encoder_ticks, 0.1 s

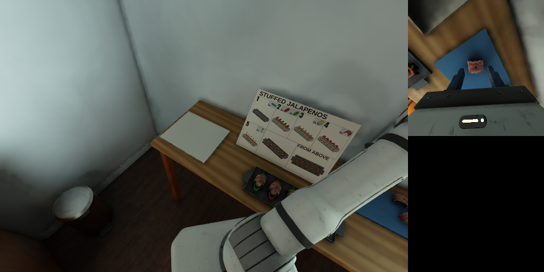R joints 73 47 89 0 44 -93, 234 -576 887, 0 0 -100, 33 -94 0, 55. Torso joints 539. Base. Head -9 48. Camera 1 137 1568, 65 -11 -75, -16 -99 0
2881,2586,3062,2049,2546,993,55,539,0,0,2048,1944,2600

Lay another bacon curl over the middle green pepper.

2881,2588,3064,2049,2542,996,55,539,0,0,2048,1944,2600
